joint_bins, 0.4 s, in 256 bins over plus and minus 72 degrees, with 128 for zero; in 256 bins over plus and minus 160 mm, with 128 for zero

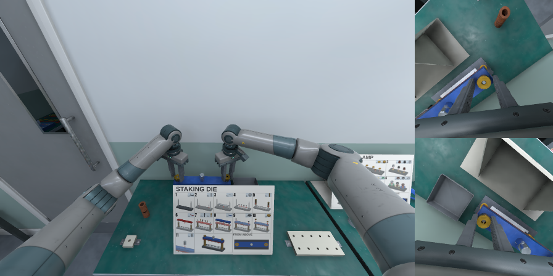R joints 79 25 -85 89 -101 89 -142, 652 -106 982, 1 0 -100, -44 90 -1, 33. L joints 56 20 -47 90 53 -115 17, 658 150 979, 1 1 -100, 52 86 1, 47. Torso joints 810. Base. Camera 146 0 1555, 84 -1 -55, -1 -100 0

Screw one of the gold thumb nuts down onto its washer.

128 128 128 128 128 128 128 57 128 128 128 128 128 128 128 78 128 128 128 128
